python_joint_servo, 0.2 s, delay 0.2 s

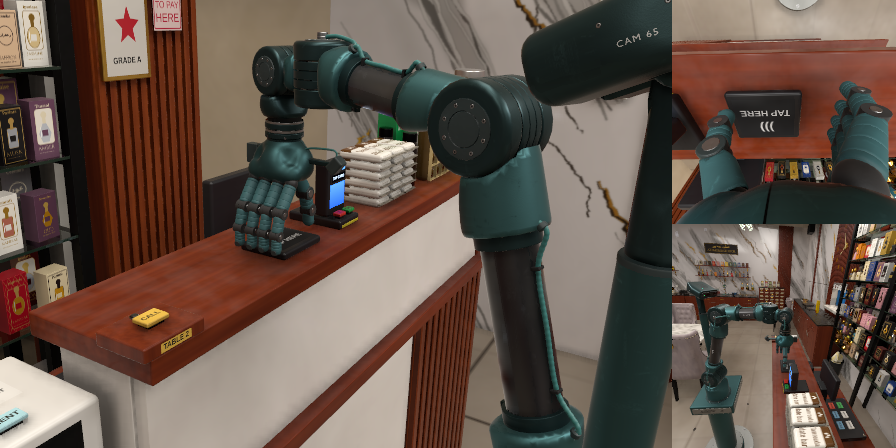R joints 15 10 81 2 88 -106, 484 -124 47, 0 0 -100, 0 100 0, 124, tips 0 -72 144, 35 70 147, 12 70 147, -12 70 147, -35 70 147. Camera -76 679 386, 47 -82 -32, -86 -51 3
arm.servo_j([0.255, 0.181, 1.422, 0.030, 1.537, -1.855])
arm.gripper.move(0.124)
arm.move_thumb(0.000, -0.072, 0.144)
arm.move_index(0.035, 0.070, 0.147)
arm.move_middle(0.012, 0.070, 0.147)
arm.move_ring(-0.012, 0.070, 0.147)
arm.move_little(-0.035, 0.070, 0.147)

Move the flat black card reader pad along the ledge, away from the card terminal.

arm.servo_j([0.269, 0.205, 1.389, 0.043, 1.546, -1.882])
arm.move_index(0.035, 0.069, 0.147)
arm.move_middle(0.012, 0.069, 0.147)
arm.move_ring(-0.012, 0.069, 0.147)
arm.move_little(-0.035, 0.069, 0.147)
